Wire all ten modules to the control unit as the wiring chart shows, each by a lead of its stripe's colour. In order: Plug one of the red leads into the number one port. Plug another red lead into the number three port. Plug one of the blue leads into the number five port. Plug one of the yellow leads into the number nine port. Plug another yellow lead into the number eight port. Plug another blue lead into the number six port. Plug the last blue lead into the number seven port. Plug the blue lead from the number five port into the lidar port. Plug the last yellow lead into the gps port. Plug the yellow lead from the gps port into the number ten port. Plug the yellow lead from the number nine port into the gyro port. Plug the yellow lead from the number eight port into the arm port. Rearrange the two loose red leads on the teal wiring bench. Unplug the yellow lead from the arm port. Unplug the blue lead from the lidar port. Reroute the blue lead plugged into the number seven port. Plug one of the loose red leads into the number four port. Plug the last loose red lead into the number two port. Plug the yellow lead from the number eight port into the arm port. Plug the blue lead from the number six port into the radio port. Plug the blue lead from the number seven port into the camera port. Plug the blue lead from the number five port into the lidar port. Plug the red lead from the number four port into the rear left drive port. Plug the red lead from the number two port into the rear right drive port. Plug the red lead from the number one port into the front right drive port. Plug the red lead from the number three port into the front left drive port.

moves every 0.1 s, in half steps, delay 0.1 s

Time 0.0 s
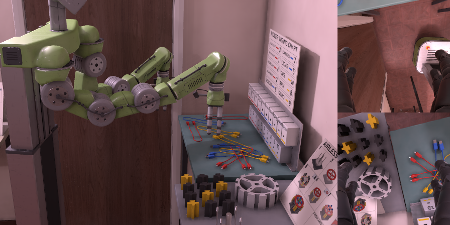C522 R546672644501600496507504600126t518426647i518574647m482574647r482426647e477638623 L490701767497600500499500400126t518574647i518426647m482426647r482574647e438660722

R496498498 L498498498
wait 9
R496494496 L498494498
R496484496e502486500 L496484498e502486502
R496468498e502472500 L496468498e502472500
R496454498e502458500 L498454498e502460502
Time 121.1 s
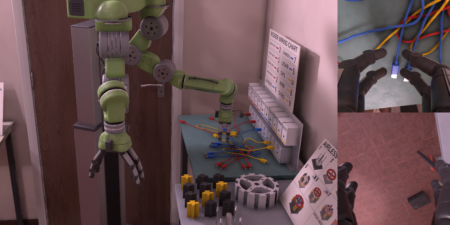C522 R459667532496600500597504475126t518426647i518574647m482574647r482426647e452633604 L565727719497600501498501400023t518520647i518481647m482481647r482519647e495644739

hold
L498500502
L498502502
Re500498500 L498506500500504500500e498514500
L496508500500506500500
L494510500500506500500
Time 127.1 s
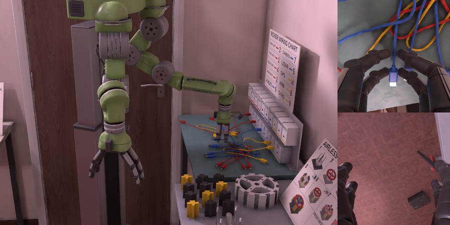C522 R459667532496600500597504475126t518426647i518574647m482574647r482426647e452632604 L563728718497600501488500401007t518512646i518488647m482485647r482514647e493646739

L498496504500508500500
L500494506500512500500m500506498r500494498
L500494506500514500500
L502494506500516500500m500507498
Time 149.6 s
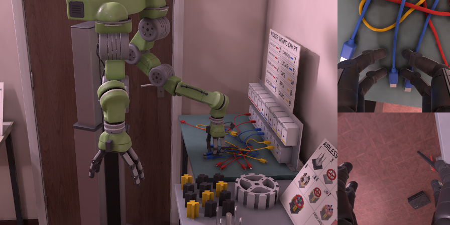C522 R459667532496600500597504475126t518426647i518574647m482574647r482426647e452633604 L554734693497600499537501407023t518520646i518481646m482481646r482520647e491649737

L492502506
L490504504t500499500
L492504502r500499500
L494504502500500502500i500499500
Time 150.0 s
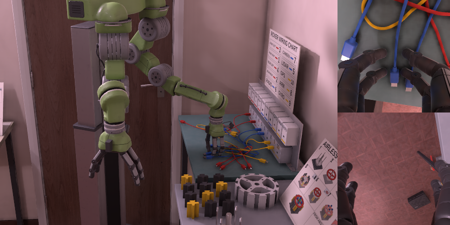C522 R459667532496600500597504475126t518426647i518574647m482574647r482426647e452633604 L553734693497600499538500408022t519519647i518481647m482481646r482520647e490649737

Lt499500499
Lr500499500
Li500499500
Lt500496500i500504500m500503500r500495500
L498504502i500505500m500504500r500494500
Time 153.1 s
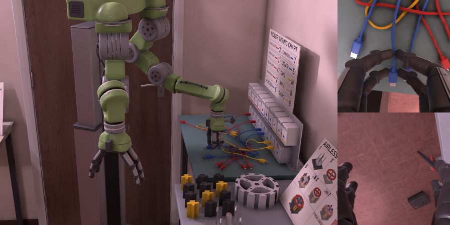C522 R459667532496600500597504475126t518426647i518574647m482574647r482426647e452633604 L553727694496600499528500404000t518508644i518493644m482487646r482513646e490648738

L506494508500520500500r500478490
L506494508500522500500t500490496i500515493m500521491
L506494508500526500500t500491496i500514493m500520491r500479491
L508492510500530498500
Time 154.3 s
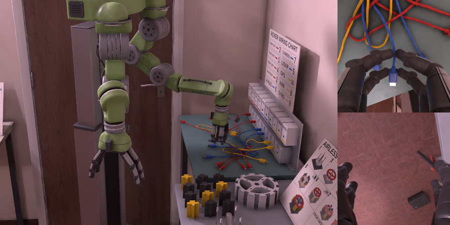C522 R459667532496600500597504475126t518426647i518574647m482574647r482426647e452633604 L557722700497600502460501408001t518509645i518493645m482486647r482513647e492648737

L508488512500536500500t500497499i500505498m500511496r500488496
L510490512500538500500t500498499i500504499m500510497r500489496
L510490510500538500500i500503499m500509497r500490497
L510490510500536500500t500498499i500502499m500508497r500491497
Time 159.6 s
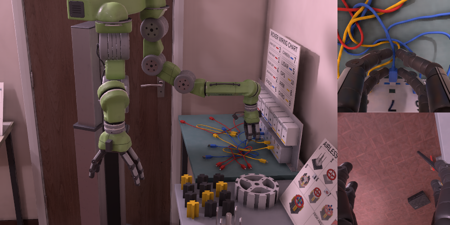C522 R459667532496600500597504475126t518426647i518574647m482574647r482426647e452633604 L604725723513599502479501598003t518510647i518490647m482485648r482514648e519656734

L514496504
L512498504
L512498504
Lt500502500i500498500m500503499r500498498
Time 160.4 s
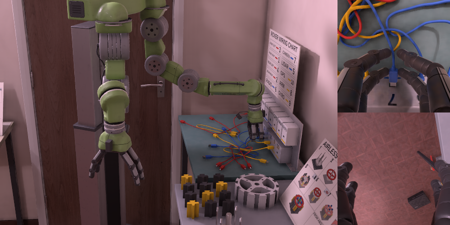C522 R459667532496600500597504475126t518426647i518574647m482574647r482426647e452633604 L608725724513599502479501598008t518512647i518488647m482486647r482515647e524654734

L506498504r500495498
L506498502m500506498r500495498
L508498502r500494498
L506498502m500506498
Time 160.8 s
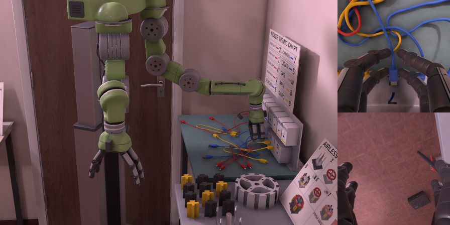C522 R459667532496600500597504475126t518426647i518574647m482574647r482426647e452633604 L609725724513599502479501598008t518512647i518488647m482487647r482513646e525654734

L506498504
L506500504
L508500504m500504499r500496499
L506500502
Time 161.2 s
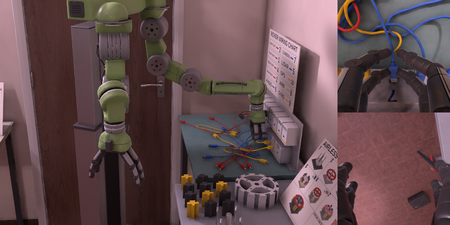C522 R459667532496600500597504475126t518426647i518574647m482574647r482426647e452633604 L611725724513599502479501598008t518512647i518488647m482489646r482511646e527653734

L506498502500500498500
L506498502
L506498504m500503499
L506498504r500497499
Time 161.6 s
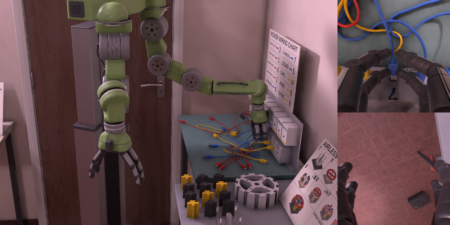C522 R459667532496600500597504475126t518426647i518574647m482574647r482426647e452633604 L612725724514599502479501598007t518512647i518488647m482489646r482511646e527653733

L506500504
Lr500498500
Lm500502499
L500498502
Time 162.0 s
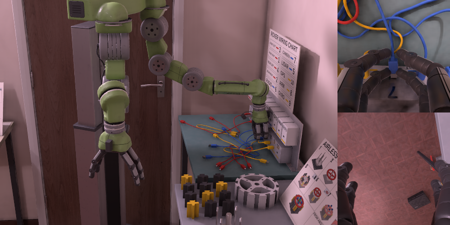C522 R459667532496600500597504475126t518426647i518574647m482574647r482426647e452633604 L613725724514599502480501598007t518512647i518488647m482489646r482512647e528652733

hold
Li500499499
Lm500502500
Lt500495500i500505500m500500501r500499499
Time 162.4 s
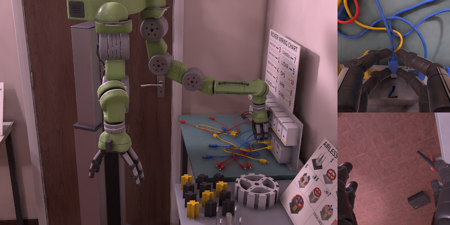C522 R459667532496600500597504475126t518426647i518574647m482574647r482426647e452633604 L613725724514599502479501598008t518512647i518488646m482489646r482512647e528652733

Li500503501m500499500r500499500
Lt500495500i500504501
Lt500495500i500505500
Lt500494500i500501500r500499500
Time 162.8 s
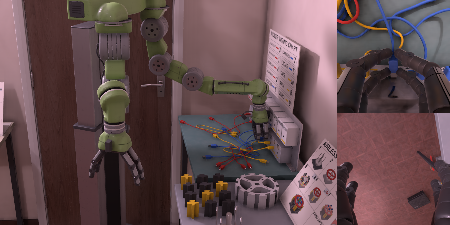C522 R459667532496600500597504475126t518426647i518574647m482574647r482426647e452633604 L613725724514599502479501598001t518507647i518490648m482488646r482512647e528652733

Lt500496498i500507497m500506499r500494498
Lt500492496i500513494m500512496r500488495
Lt500490494i500518492m500516494r500484493
Lt500491496i500515494m500513495r500487495
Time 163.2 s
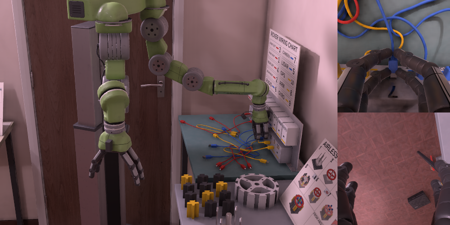C522 R459667532496600500597504475126t518426647i518574647m482574647r482426647e452633604 L613725724514599502479501598000t518506647i518490647m482489646r482510647e528652733

L498500502m500512495
L496498502
L494498502
L492498502
L490498502
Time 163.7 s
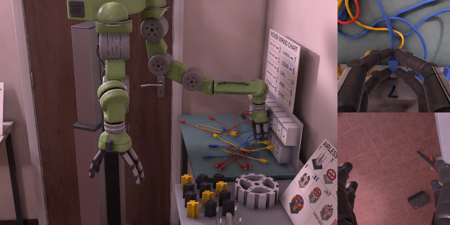C522 R459667532496600500597504475126t518426647i518574647m482574647r482426647e452633604 L613725724514599502479501598000t518507647i518491647m482489646r482510647e528653733

L492498502
L494498502
hold
L498498502
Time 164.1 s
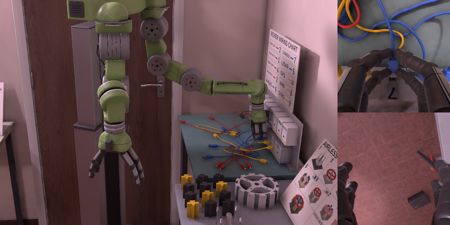C522 R459667532496600500597504475126t518426647i518574647m482574647r482426647e452633604 L611725724514599502479501598000t518507647i518491647m482489646r482510647e526653734

hold
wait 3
L498500502500502498500
L500500502500504496500
L500498502500504496500
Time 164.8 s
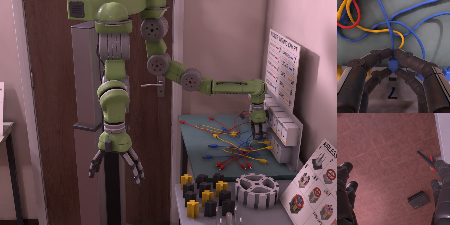C522 R459667532496600500597504475126t518426647i518574647m482574647r482426647e452633604 L612725724515599502480501598000t518507647i518491647m482489646r482510647e526654734

L502498502500506496500
L504498502500506494500
L504498502500504496500
L502498502
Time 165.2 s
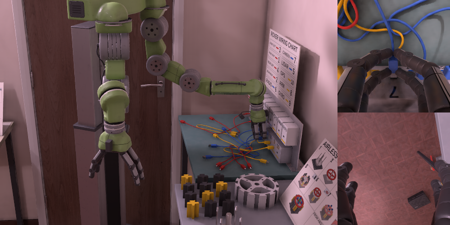C522 R459667532496600500597504475126t518426647i518574647m482574647r482426647e452633604 L613724724518598502484501599000t518507647i518491647m482489646r482510647e525654734

L502498502
hold
hold
hold
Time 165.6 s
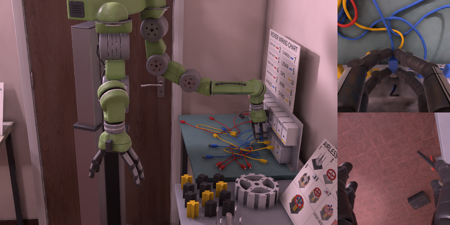C522 R459667532496600500597504475126t518426647i518574647m482574647r482426647e452633604 L613724724518598502485501599000t518507647i518491647m482489646r482510647e525654734

hold
hold
L500498504
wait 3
L500500502500502504500
L502498502500504510500
hold
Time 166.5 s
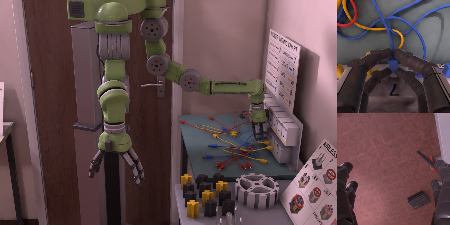C522 R459667532496600500597504475126t518426647i518574647m482574647r482426647e452633604 L613724724516599502486501599000t518507647i518491648m482489646r482510647e528653733

L502498504
hold
hold
hold
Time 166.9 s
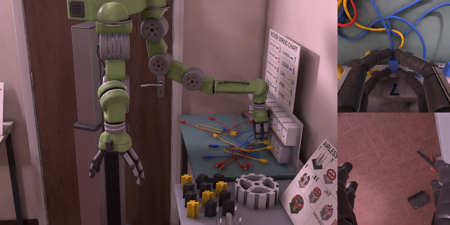C522 R459667532496600500597504475126t518426647i518574647m482574647r482426647e452633604 L614724724514599502486500599000t518507647i518491648m482489646r482510647e528652733

L498500502
L500502502
L502502502
L504500504
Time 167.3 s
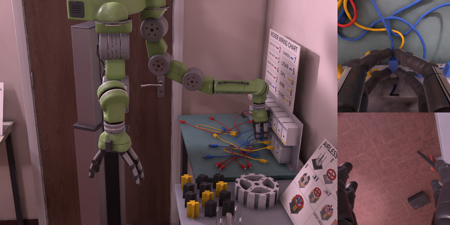C522 R459667532496600500597504475126t518426647i518574647m482574647r482426647e452633604 L614725724514599502486500599000t518507647i518491648m482489646r482510647e529652733

hold
Lt500490495r500486494
Lt500489495i500517493m500514494r500485494
Lt500490495i500515493m500513495r500487494
Lt500489495i500517492m500515494r500484493
L502498502t500488494i500519491m500516493r500483492
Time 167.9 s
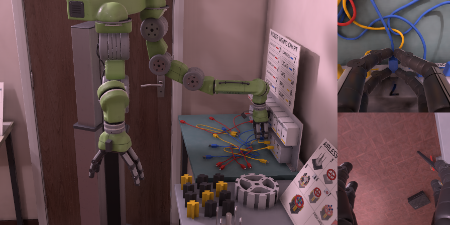C522 R459667532496600500597504475126t518426647i518574647m482574647r482426647e452633604 L614725724514599502486500599000t518507647i518491647m482489647r482510647e529652733

L504498502
Le508508498
L506498504
L508498504
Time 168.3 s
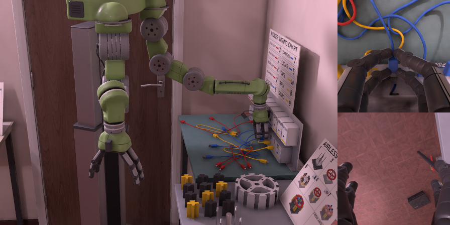C522 R459667532496600500597504475126t518426647i518574647m482574647r482426647e452633604 L614725724514599502486500599000t518506647i518491647m482490647r482510647e529652733

L508498504
Le508504498
hold
hold
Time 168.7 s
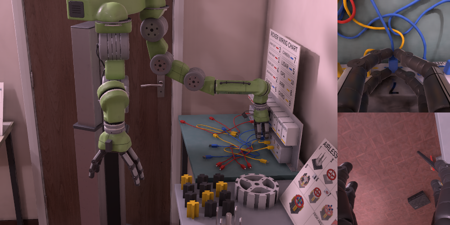C522 R459667532496600500597504475126t518426647i518574647m482574647r482426647e452633604 L615725725514599502486500599000t518506647i518491647m482490647r482510647e530652733

hold
Lt500494496i500512494m500510495r500489495
Lt500504498i500500497m500500498r500500498
Lt500511499i500492499m500493500r500508500
Lt500512500i500490500m500492501r500509500
Li500489501m500492501r500508500
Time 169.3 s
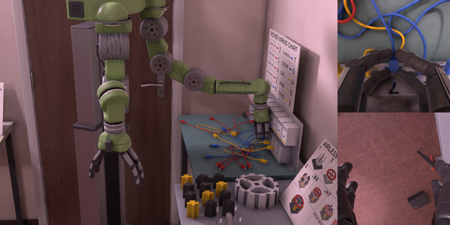C522 R459667532496600500597504475126t518426647i518574647m482574647r482426647e452633604 L616725725514599502486500599010t518513646i518488646m482486646r482514646e530652733

Lt500503501i500492501m500496501r500506501
Li500494500m500499500r500506501
hold
L500500502i500498500
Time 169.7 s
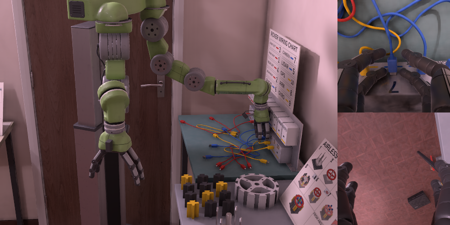C522 R459667532496600500597504475126t518426647i518574647m482574647r482426647e452633604 L616724725514599502486500599024t518519647i518479647m482481647r482519646e530652733

L500500502i500500501
L498500502
L496500502i500501501r500501501
L494500502i500502500
L490500502498500502500
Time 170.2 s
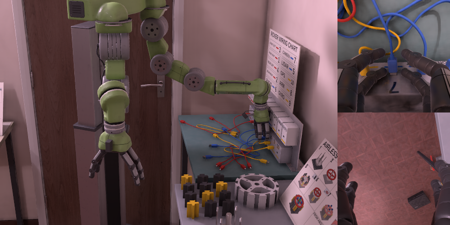C522 R459667532496600500597504475126t518426647i518574647m482574647r482426647e452633604 L615725725514599502486500599024t518519647i518479647m482481647r482521647e530653733

L488500500498498504500r500498500
L486500500498496504500i500501500r500497499
L484500500500496506500
L486500500500496508500i500501500
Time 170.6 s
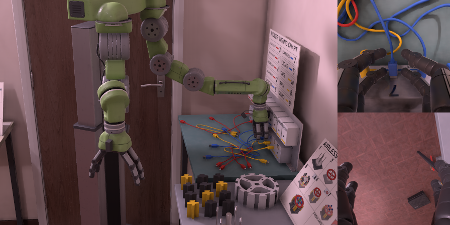C522 R459666532496600500597504475126t518426647i518574647m482574647r482426647e452633604 L613725724512599501484501599022t518519647i518481647m482481647r482520647e529653734

L488500500498496508500
L490500500498496508500
L492500502
L494498502498498504500
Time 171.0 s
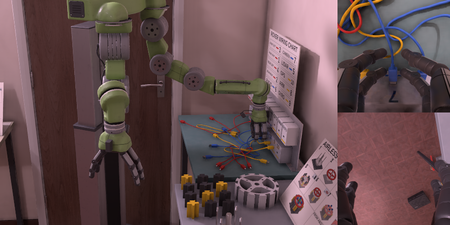C522 R459667532496600500597504475126t518426647i518574647m482574647r482426647e452633604 L610725724506600501482500598021t518519647i518481647m482481647r482519647e530652733

hold
hold
hold
L500502502
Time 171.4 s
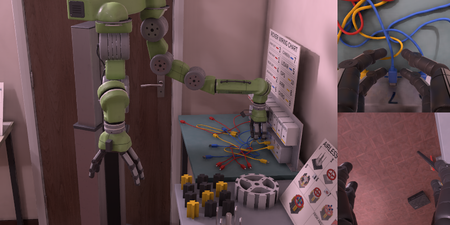C522 R459667532496600500597504475126t518426647i518574647m482574647r482426647e452633604 L609725724505600500481501598021t518519647i518481647m482481647r482519647e531651733

L502504502
L500502502500500502500
hold
hold
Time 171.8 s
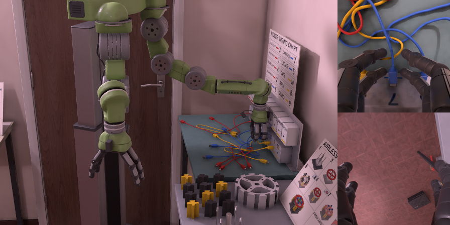C522 R459667532496600500597504475126t518426647i518574647m482574647r482426647e452633604 L610726724504600500481500598021t518519647i518481647m482481647r482519647e532651733

hold
Lt500494500i500506500m500505500r500495500
hold
Lt500494500m500505500r500495500
Lt500496498i500505498m500505498r500495498
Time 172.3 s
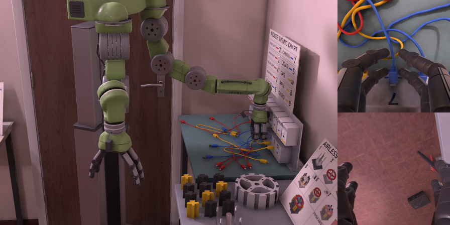C522 R459667532496600500597504475126t518426647i518574647m482574647r482426647e452633604 L610726724504600500481501598010t518513647i518487647m482485647r482515647e531651733

Lt500491495i500513494m500514494r500487494
Lt500501500i500501500m500504500r500497500
Lt500503501
Lt500499500i500503499m500508497r500493498
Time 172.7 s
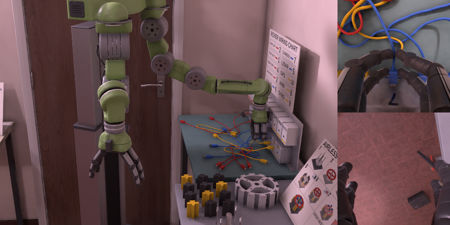C522 R459667532496600500597504475126t518426647i518574647m482574647r482426647e452633604 L610726724504600500481501598005t518511646i518490646m482485647r482515647e531651733

Lt500501501i500498501m500503499r500497499
Lm500503499r500497499
L500500502m500503499r500496499
L502500504m500504499
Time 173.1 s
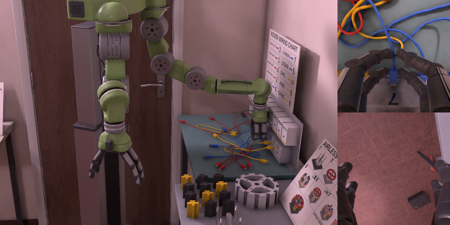C522 R459667532496600500597504475126t518426647i518574647m482574647r482426647e452633604 L610726724504600500481500598007t518512647i518489647m482485647r482514647e532651733

L506500504m500505499
L508498504500500498500r500495499
L506498502m500506498
L506500502r500494499
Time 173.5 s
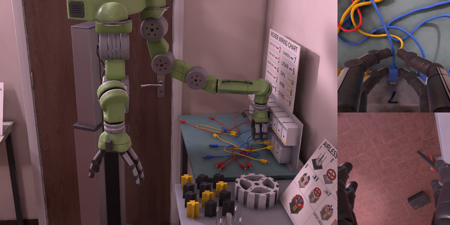C522 R459667532496600500597504475126t518426647i518574647m482574647r482426647e452633604 L611726724504600500481500598007t518512647i518488647m482485648r482514647e533650733

L508500502m500507498r500494498
L508498504m500507498
L508498504m500507497r500493497
L506500504m500507497
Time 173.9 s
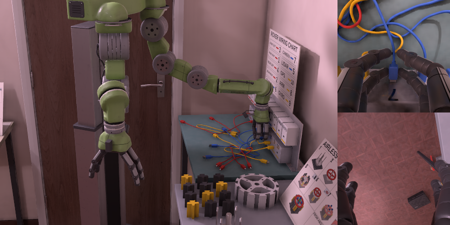C522 R459667532496600500597504475126t518426647i518574647m482574647r482426647e452633604 L612726724504600500481500598007t518512647i518488647m482486647r482514647e534650733

L506498502m500507497
Lm500508497r500493498
hold
Lr500493497
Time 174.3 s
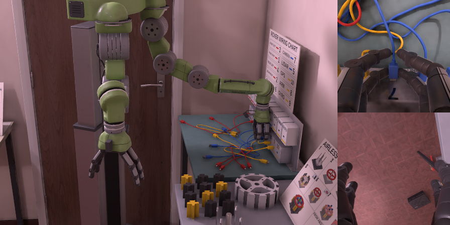C522 R459667532496600500597504475126t518426647i518574647m482574647r482426647e452633604 L613726724504600500481500598007t518512647i518488647m482486647r482513647e535649733

Lm500509497
Lt500506500i500494500m500503497r500498497
Lm500502497r500500497
Lm500501497r500500498
Li500496500m500501498r500500499
Li500497500m500500499r500501500
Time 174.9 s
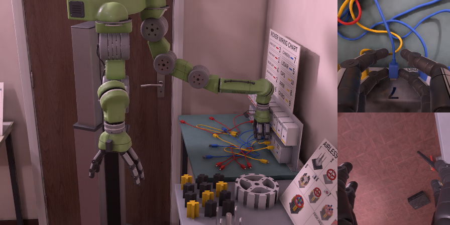C522 R459667532496600500597504475126t518426647i518574647m482574647r482426647e452633604 L613726724504600500481501598018t518518647i518483646m482485645r482515645e535649733

L496498502
L492498502i500498500m500499500r500501500
L490500502r500502501
L488500500m500499501
